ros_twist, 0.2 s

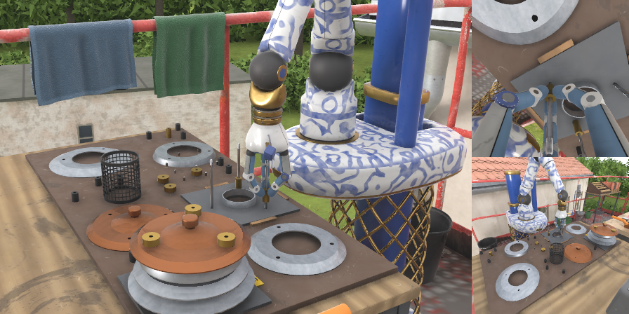R 353 171 864, -1 0 -100, 51 -86 -1, 9, tips 0 -12 146, 10 6 146, -12 7 147. Base. Camera 955 1092 1361, -46 -81 -36, -87 50 0

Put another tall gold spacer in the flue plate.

twist: {linear: {x: 0.000, y: 0.000, z: -0.062}, angular: {x: 0.00, y: 0.00, z: 0.00}}
gripper: {position: 0.000}
thumb: {thumb_x: 0.005, thumb_y: -0.047, thumb_z: 0.020}
index: {index_x: 0.059, index_y: 0.023, index_z: 0.030}
middle: {middle_x: -0.066, middle_y: 0.041, middle_z: 0.042}
cmd_vel: {linear: {x: 0.000, y: 0.000}, angular: {z: 0.00}}
